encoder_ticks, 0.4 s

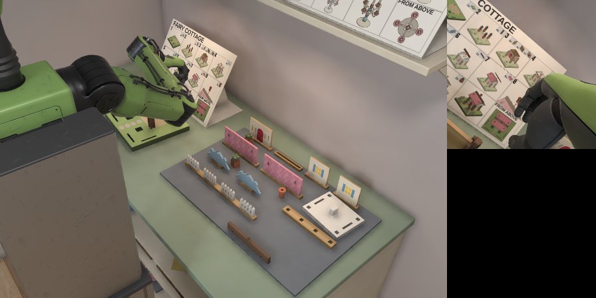R joints 18 47 86 -97 72, 460 -589 1021, -5 -16 -99, 8 -98 16, 28, tips 15 26 124, 24 68 125, 7 68 125, -10 40 66. Torso joints 813. Base. Camera -744 92 1859, 62 -46 -64, -59 -81 1
2249,2586,3025,940,2865,28,15,26,124,24,68,125,7,68,125,-10,40,66,813,0,0,2048

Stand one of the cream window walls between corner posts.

2162,2622,3110,807,2772,28,15,26,124,24,68,125,7,69,125,-10,40,66,813,0,0,2048
